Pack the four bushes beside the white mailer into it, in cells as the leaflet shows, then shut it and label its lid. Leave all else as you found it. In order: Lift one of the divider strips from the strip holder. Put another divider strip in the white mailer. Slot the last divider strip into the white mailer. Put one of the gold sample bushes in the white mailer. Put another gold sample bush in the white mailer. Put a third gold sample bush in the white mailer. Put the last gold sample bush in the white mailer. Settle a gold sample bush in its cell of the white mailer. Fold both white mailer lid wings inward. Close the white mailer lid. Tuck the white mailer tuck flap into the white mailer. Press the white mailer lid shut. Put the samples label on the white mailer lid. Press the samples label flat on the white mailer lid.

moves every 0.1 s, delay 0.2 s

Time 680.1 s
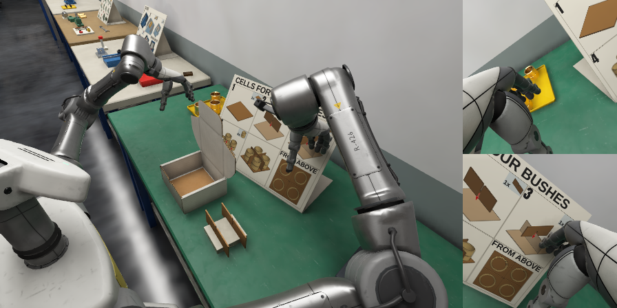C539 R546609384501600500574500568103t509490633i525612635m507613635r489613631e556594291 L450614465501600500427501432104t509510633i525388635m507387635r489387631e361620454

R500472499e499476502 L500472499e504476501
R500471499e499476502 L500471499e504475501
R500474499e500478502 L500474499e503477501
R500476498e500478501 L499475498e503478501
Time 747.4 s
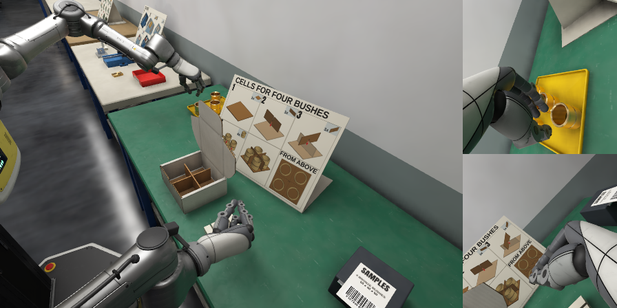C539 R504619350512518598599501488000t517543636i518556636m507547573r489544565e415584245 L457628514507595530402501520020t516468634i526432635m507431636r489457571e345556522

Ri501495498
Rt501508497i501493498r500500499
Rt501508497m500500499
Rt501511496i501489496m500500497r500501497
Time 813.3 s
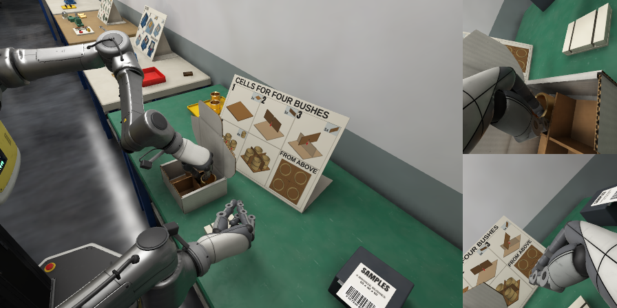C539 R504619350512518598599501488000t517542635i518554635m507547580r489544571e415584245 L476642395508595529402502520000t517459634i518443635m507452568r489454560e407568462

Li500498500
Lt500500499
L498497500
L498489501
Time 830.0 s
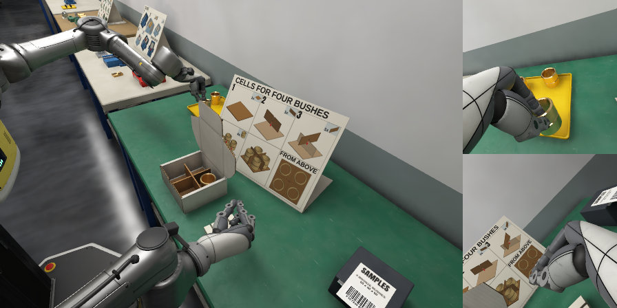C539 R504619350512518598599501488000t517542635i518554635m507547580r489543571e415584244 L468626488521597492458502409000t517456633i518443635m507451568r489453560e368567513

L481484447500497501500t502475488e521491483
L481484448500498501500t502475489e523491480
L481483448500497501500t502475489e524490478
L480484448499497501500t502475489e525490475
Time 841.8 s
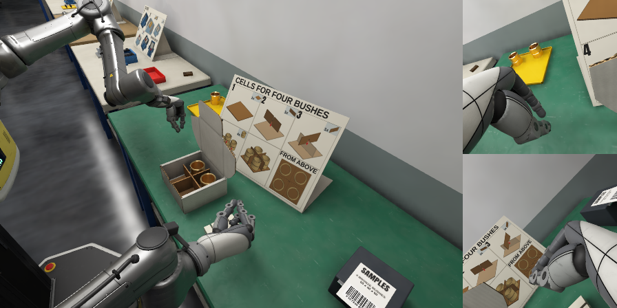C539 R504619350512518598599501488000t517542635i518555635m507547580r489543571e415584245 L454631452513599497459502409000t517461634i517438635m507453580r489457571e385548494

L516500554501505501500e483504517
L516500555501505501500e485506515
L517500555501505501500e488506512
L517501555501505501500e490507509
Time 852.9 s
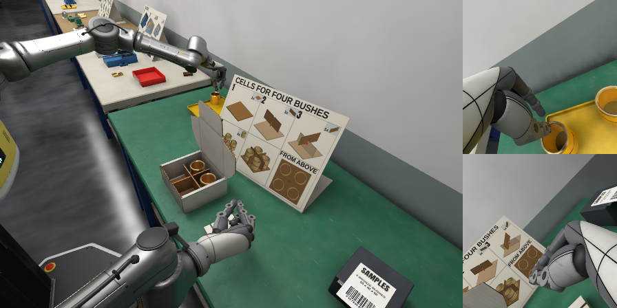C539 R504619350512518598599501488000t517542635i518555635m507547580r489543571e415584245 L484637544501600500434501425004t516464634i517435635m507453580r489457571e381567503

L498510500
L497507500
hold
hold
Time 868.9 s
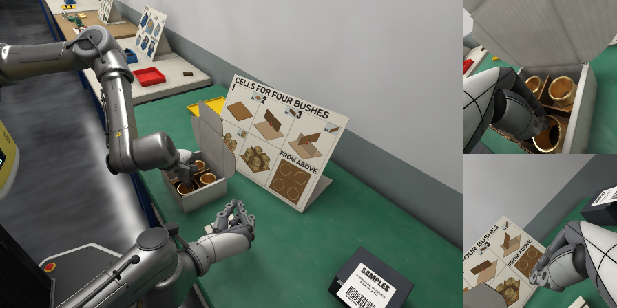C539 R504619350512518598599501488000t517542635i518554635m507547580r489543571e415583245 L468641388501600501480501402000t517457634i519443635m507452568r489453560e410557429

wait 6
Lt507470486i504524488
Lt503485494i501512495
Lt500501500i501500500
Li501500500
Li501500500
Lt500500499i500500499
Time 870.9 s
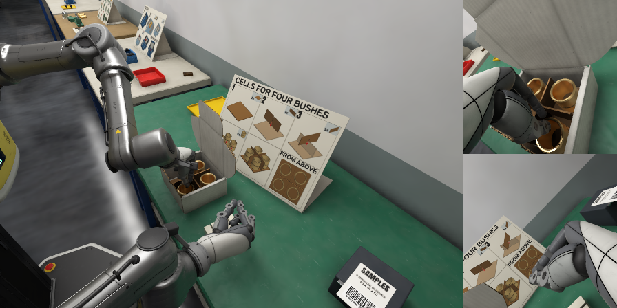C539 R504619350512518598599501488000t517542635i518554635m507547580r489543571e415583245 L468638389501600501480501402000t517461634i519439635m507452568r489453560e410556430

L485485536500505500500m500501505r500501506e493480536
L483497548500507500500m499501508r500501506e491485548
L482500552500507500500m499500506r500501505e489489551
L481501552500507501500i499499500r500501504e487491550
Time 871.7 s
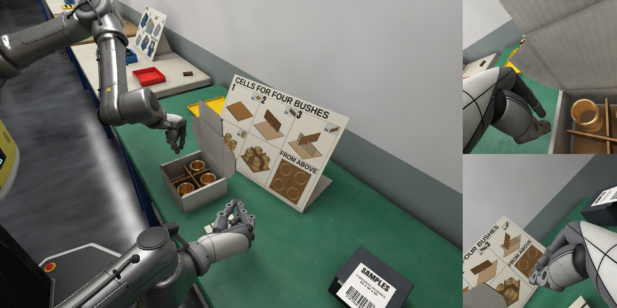C539 R504619350512518598599501488000t517542635i518555635m507547580r489543571e415583245 L458628417501600501465501406000t517461634i517437636m506453580r489456571e402541461

L493502554500508500500
L502501554500508500500e476501537
L510501552500508500500
L518500549500508500500
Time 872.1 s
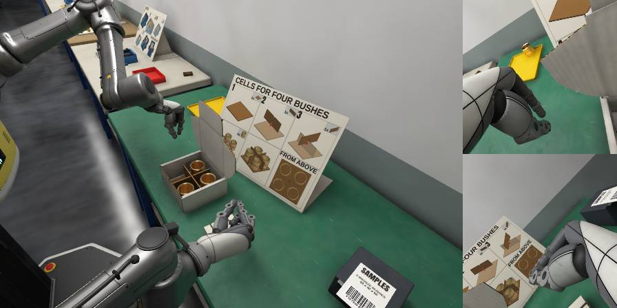C539 R504619350512518598599501488000t517542635i518555635m507547580r489543571e415584245 L453629439501600500454501411000t517461634i517437636m506453580r489456571e391540482

L525500547500508500500
L529501546501508499500e491510515
L529501545500508499500e494510511
L529501545500507499500e496511510
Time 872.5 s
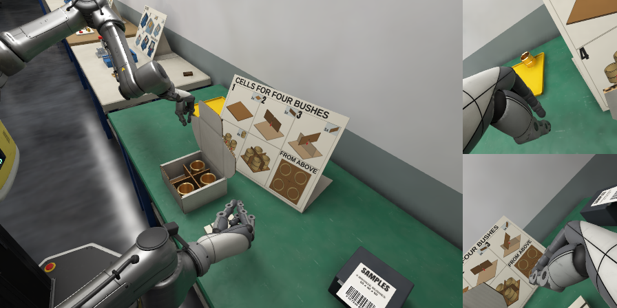C539 R504619350512518598599501488000t517542635i518555635m507547580r489543571e415584245 L460629459500600500444500417000t517461634i517437636m506453580r489456571e383542494

L529500545500507499500e498513508
L530500545500508499500e500514505
L530501544500508498500e503516503
L530501544500507498500e506517500
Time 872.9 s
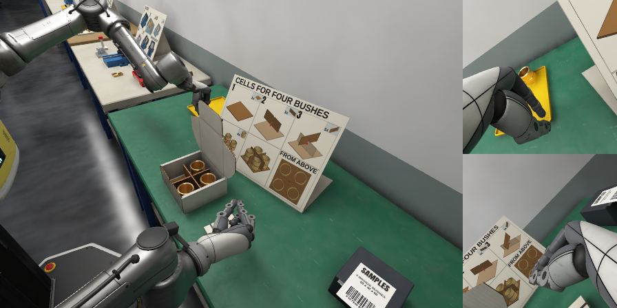C539 R504619350512518598599501488000t517542635i518555635m507547580r489543571e415584245 L472630478500600500435500424000t517461634i517437636m506453580r489456571e380546498

L530501545500507498500e509519497
L530501545500508498500e512522495
L530501544500508498500e516524491
L530500544500507498500
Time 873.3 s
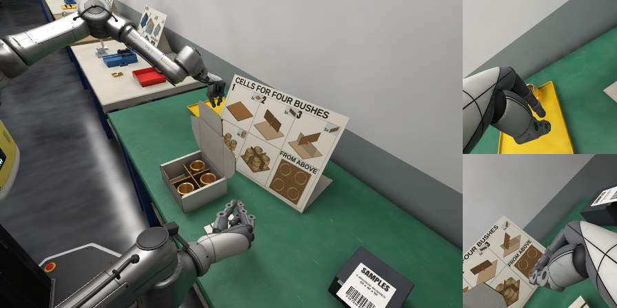C539 R504619350512518598599501488000t517542635i518555635m507547580r489543571e415584245 L485631497500600500427500431000t517461634i517437636m506453580r489456571e382552498

L530501543501507499500
L525501537501506499500
L518501526501504498500
L512499517501503498500
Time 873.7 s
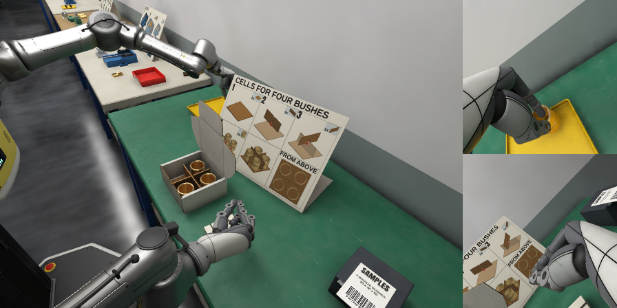C539 R504619350512518598599501487000t517542635i518555635m507547580r489543571e415584244 L498632516500600500420500440000t517461634i517437636m506453580r489456571e389563493

L506499509e527530455
L500501501e518519469
Le507509486
hold
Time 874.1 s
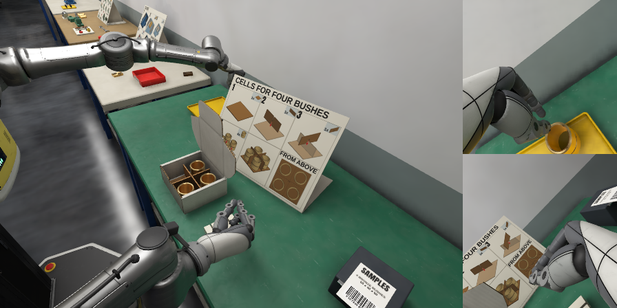C539 R504619350512518598599501488000t517542635i518555635m507547580r489543571e415584244 L504632525501600500417501444000t517461634i517437636m506453580r489456571e400575479

hold
hold
hold
hold
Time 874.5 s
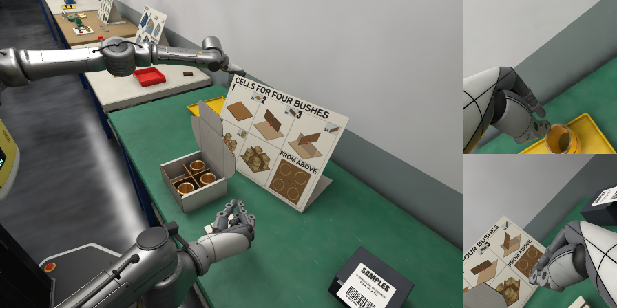C539 R504619350512518598599501488000t517542635i518555635m507547580r489543571e415584245 L504633525501600500417501444000t517461634i517437636m506453580r489456571e401577476

hold
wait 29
Ri500499500
hold
Rt501511497i501492498m500500499r500501499
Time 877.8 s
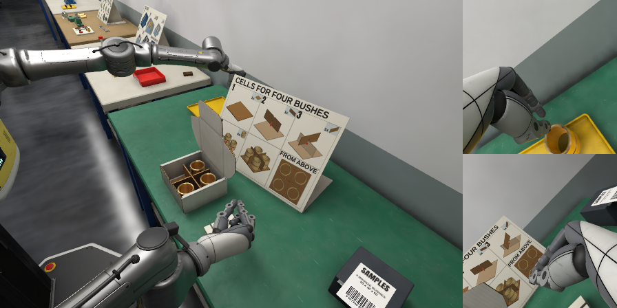C539 R504619350512518598599501488000t517542635i518555635m507547580r489543571e415584244 L505633525501600500417501444000t517461634i517437636m506453580r489456571e401577476

Rt502514496i502488496m500500496r500500497
Rt501512496i502489496r500500497
Rt501505498i501497499m500500496r500500497
Rt501502499i499500500m500500499r500501499
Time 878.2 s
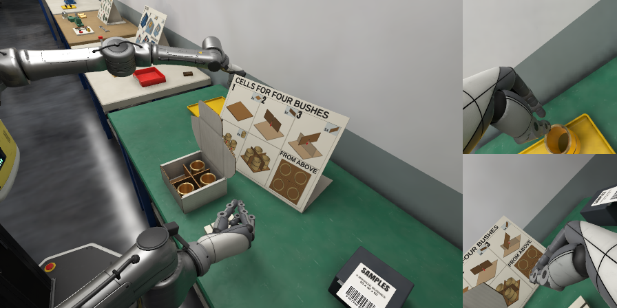C539 R504619350512518598599501488000t517544635i518555636m507547578r489544570e415584244 L505633525501600500417501444000t517461634i517437636m506453580r489456571e401577476

Ri500501500m500500502r500500501
Rt501505499i500499500m500500504r500500502
Rt502513496i502489496m500501500r500500499
Rt501510497i501493498
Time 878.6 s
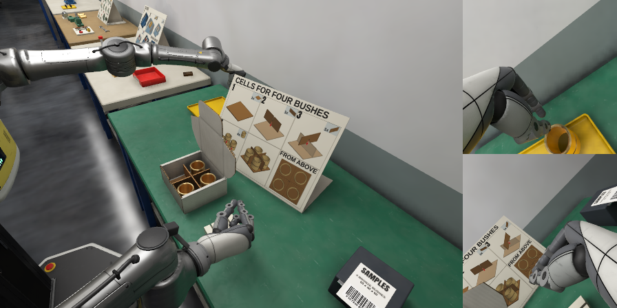C539 R504619350512518598599501488000t517543635i518556636m507547576r489544568e415584244 L505633525501600500417501444000t517461634i517437636m506453580r489456571e401577476

Rt502513496i502489496m500500497r500500497
Rt502513496i502489496m500500497r500500497
Rt501512496m500500497r500500497
Rt501511496i501490496m500500497r500501497
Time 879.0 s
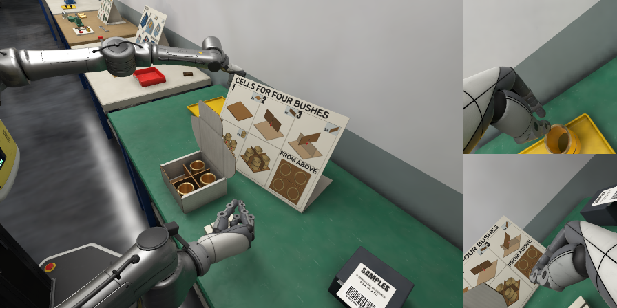C539 R504619350512518598599501488000t517544635i518556636m507548576r489544567e415584244 L505633525501600500417501444000t517461634i517437636m506453580r489456571e401577476

Rt501510497i501490497m500500497
Rt501512496i501489496r500501499
Rt501513495i502487495m500501498r500501499
Rt501511496i502489496
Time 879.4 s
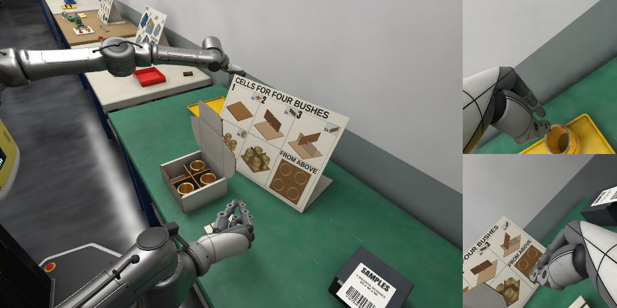C539 R504619350512518598599501488000t518545635i518556636m507547572r489545563e415584244 L505633525501600500417501444000t517461634i517437636m506453580r489456571e401577476

Rt501511496i502489496
Rt501514495i502486495m500500499r500500499
Rt501514495
Rt501513496i502488496m500500499r500501499
Rt501509497i501492497m500500501r500501500
Rt501507498i501494498m500499503r500499502
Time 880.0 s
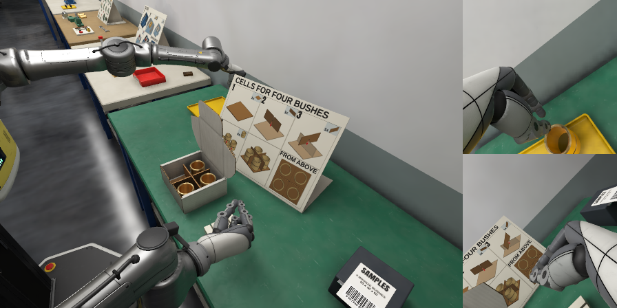C539 R504619350512518598599501488000t518545635i518555636m507548570r489546562e415584244 L505633525501600500417501444000t517461634i517437636m506453580r489456571e401577476

Rt500502499i500499500m500499505r500498505
Rm500499506r500498506
Rm500500506r500499506
Rt502514496i502489496m500500502r500500502
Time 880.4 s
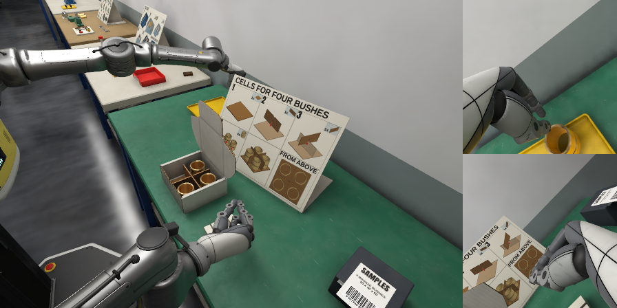C539 R504619350512518598599501488000t517543635i518555636m507547573r489544565e415584244 L505633525501600500417501444000t517461634i517437636m506453580r489456571e401577476

Rt502516495i502487495m500500497r500501497
Rt501509498i501493498r500500497
Rt501503499i500501500m500500499r500500499
Rm500500503r500499503
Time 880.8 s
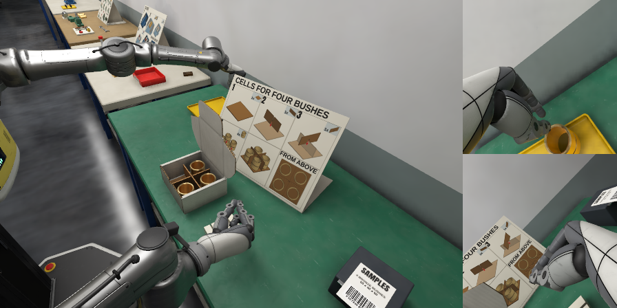C539 R504619350512518598599501488000t517543635i518553635m507547575r489545566e415584244 L505633525501600500417501444000t517461634i517437636m506453580r489456571e401577476

Rm500500505r500499504
hold
Rm500500503r500500502
hold
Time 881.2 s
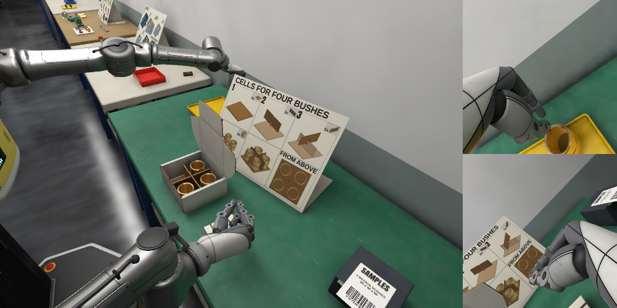C539 R504619350512518598599501488000t517542635i518554635m507547578r489543569e415584244 L505633525501600500417501444000t517461634i517437636m506453580r489456571e401577476

Rr500500501
Rr500500501
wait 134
L495501499t500501500
L494508499t499504500i499496500e502509496
L494515499499501500500t499505500i499495500e503515493
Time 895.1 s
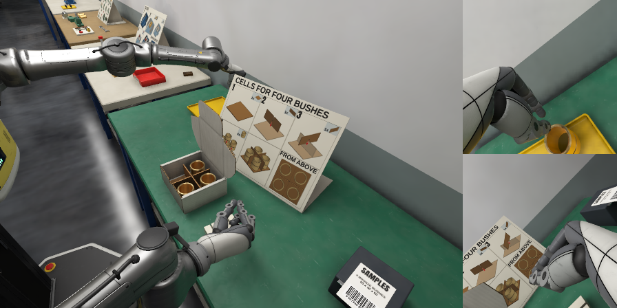C539 R504619350512518598599501488000t517542635i518554635m507547580r489543571e415584244 L505633525501600500417501444000t517461634i517437636m506453580r489456571e401577476

L494517498e500514498
L494515499e497510505
L494511499i500499500e498508502
L494511499e500511494
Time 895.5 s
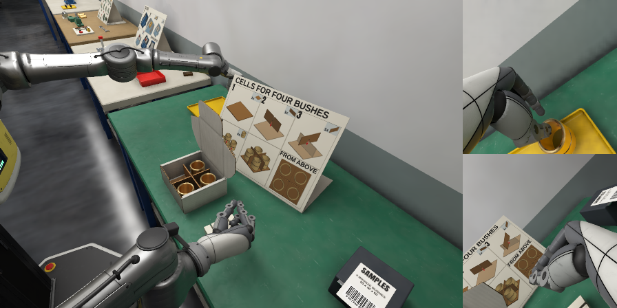C539 R505619350512518598599501488000t517542635i518555635m507547580r489543571e415584244 L504639524501600500417501445007t516466634i517433636m506452580r489456571e402581475

L495506499e501508493
Le500504497
hold
hold
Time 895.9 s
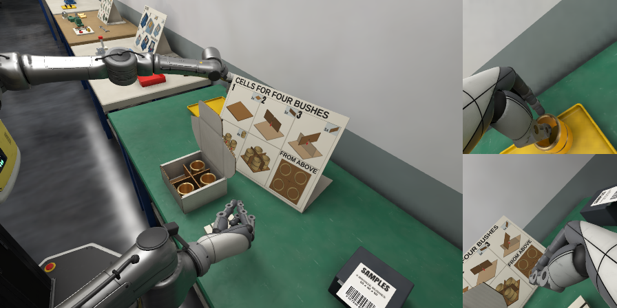C539 R504619350512518598599501488000t517542635i518555635m507547580r489543571e415584244 L504643525501600500417501445007t516466634i517433635m506452580r489456571e402584474

hold
hold
L496499498e498500501
Le497500502
hold
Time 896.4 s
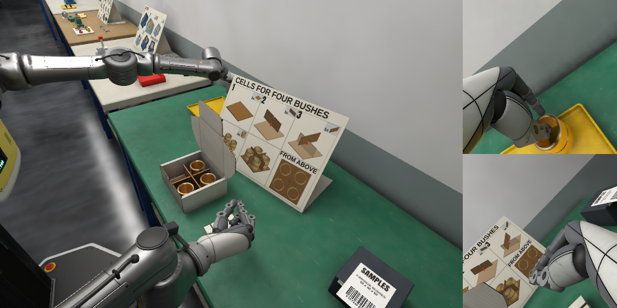C539 R504619350512518598599501488000t517542635i518555635m507547580r489543571e415584244 L504643525501600500417501445007t516466634i517433635m506452580r489456571e402584474

L495498499
hold
hold
hold
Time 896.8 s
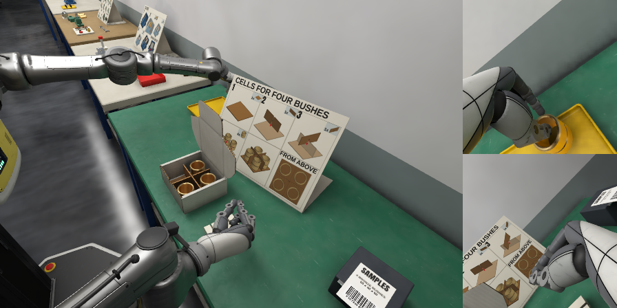C539 R504619350512518598599501488000t517542635i518555635m507547580r489543571e415584244 L504643525501600500417501445007t516466634i517433635m506452580r489456571e402584475

hold
hold
hold
hold
Le503505491
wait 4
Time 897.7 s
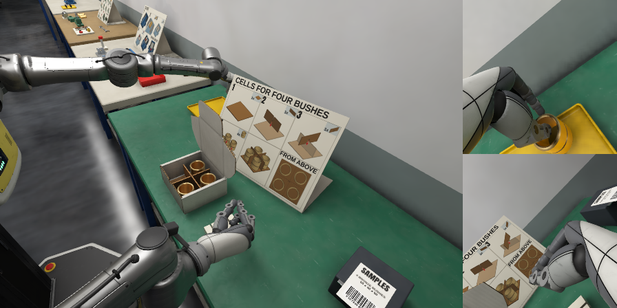C539 R504619350512518598599501488000t517542635i518555635m507547580r489543571e415584244 L504643524501600500416501445007t516466634i517433635m506452580r489456571e403585472

hold
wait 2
Rt501505499
hold
hold
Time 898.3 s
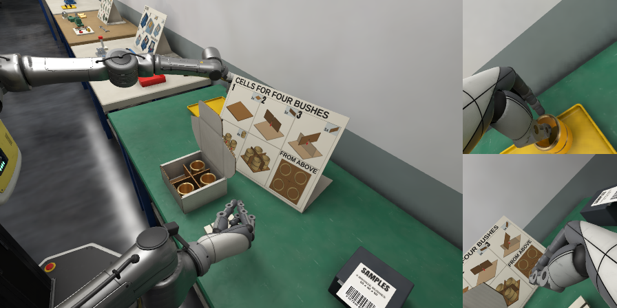C539 R504619350512518598599501488000t517542635i518555636m507547580r489543571e415584244 L504643524501600500417501445007t516466634i517433635m506452580r489456571e403585472

Rt501504499
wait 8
Li500501500
Lt500497500i500504500
Rt501507498i500496499 Lt501496500i501505500
Rt501507498m500500499r500500499 Lt501496500i501505500
Rt501509497i501494498 Lt501496500i501505500
Rt501512497i501490497m500500497r500500497 Lt500497500i500505500
Rt501512496i502490496m500500496r500500497 Lt500497501i499500500
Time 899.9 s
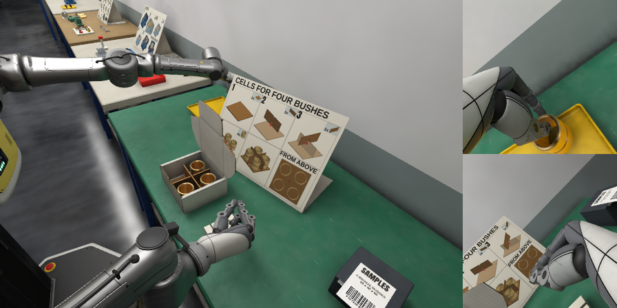C539 R504619350512518598599501488000t517543635i518556636m507547580r489543571e415584244 L504643524501600500417501445001t516463634i518438636m506453580r489456571e403585472

Rt501510497i502490497r500500497 Lt501496500
Rt500502499i500500501m500500498r500501498 Lt501496500
Rm500500501r500500501 Lt500498499i500504499
Rt501509497i500494498m500500503r500500502 L496498499t501488495i502514495m500500498r500500498
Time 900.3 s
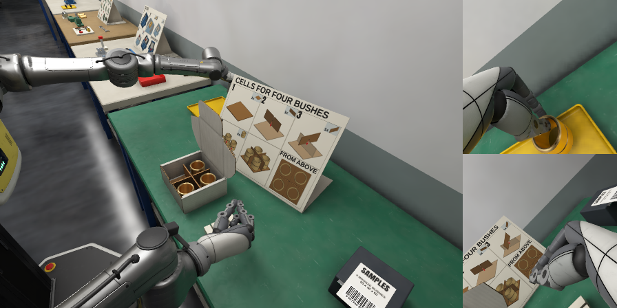C539 R504619350512518598599501488000t517543635i518554635m507547576r489544568e415584244 L504643524501600500417501445000t517459635i517439636m506453580r489456571e403585472

Rt502516494i503485494m500500499r500500499 L496496500t501484494i503518493m500500496r500500497
Rt502516495m500500497r500500497 L497492501501499499500t501486495i502514495r500500497e494495513
Rt501514495i502486495 L496488500t502484494i503515494m501500497r500500497e496494511
Rt501515495i500486495m500500497r500501497 L496484499500500499500t501485495i502513495m501500497r500500497e498492507
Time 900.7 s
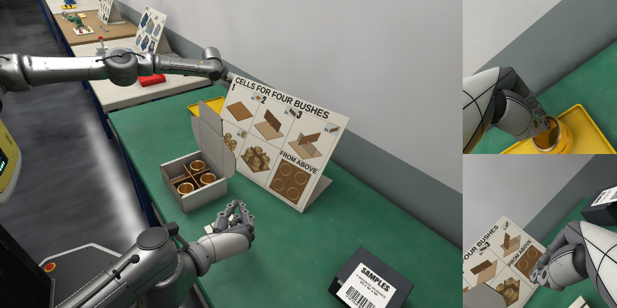C539 R504619350512518598599501488000t518545635i518556636m507547577r489544568e415584244 L504643525501600500417501445000t517457634i518442635m506453578r489456569e402584474

Rt501512496i500487495m500500497r500501497 L495480499t501486495i502512495m500500497r500500497e500493501
Rt501509497i501491497 L496478499t502483494i503514494m500500497r500500497
Rt500502499i500499500m500500501r500500501 L496481499t502480492i503517493m500500497r500499497
Rm500500504r500499504 L494491498t503477490i504520491m500500497r500499497
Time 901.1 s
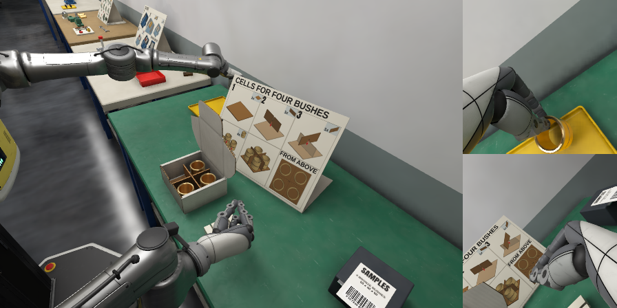C539 R504619350512518598599501488000t518545635i518556636m507547573r489544564e415584244 L504638525502600501417502444000t517458634i518442635m507452574r489456566e401581477

Rt501505498i501498499m500500506r500499506 Lt503474488i503523489m500500497r500499497
Rt502514496i502489496m500500502r500500502 Lt503471486i505525487m500499497r500499498
Rt502513496m500501498r500501498 Lt504470485i506527486
Rt501503499i500501500m500500499r500500499 Lt504470486r500498499
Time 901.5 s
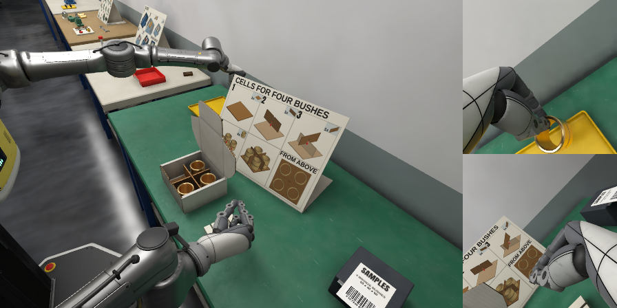C539 R504619350512518598599501488000t517543635i518556636m507547575r489544567e415584244 L505633525502600500417502444000t517457634i518443635m507452570r489455562e400579478

Rm500500502r500499502 Lt504470486
Rt501504499m500500504r500499504 Lt504470485
Rm500500504 Lt504470485
Rr500500502 Lt504470485
